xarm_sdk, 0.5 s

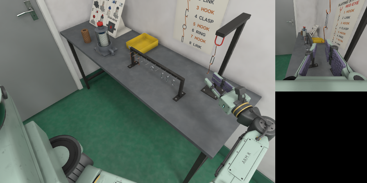R 839 -80 243, 30 95 0, 95 -30 13, 26. Base. Camera 316 -281 738, 38 54 -75, 78 -62 -5
arm.set_servo_cartesian([838.8, -79.6, 242.9, 90.7, -82.3, 161.9])
arm.set_gripper_position(186)
base.move(0.0, 0.0, 0.0)

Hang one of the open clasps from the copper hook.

arm.set_servo_cartesian([803.9, -55.0, 232.9, 88.2, -83.7, 145.0])
base.move(0.1, 0.1, 0.0)
